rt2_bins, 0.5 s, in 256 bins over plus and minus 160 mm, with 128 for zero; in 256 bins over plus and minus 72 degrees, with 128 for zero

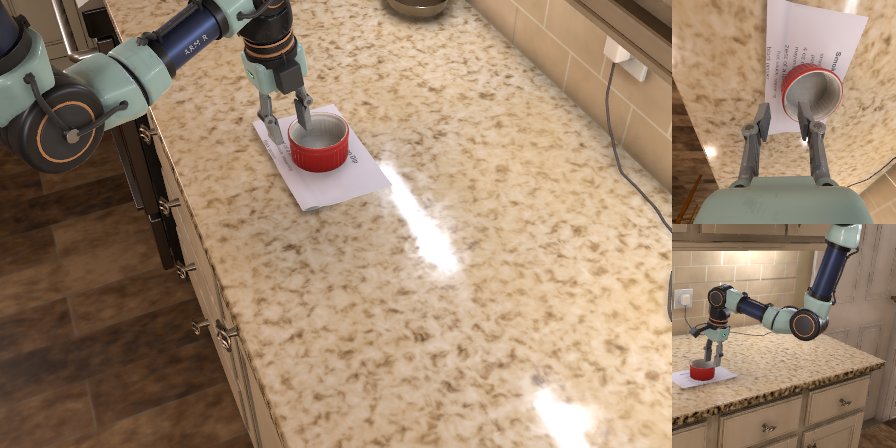R 361 166 78, 11 2 -99, 98 17 11, 36. Base. Camera 108 -690 771, 24 66 -71, 92 -38 -4

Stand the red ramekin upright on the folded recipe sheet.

0 91 121 160 131 109 128 160 128 128 128
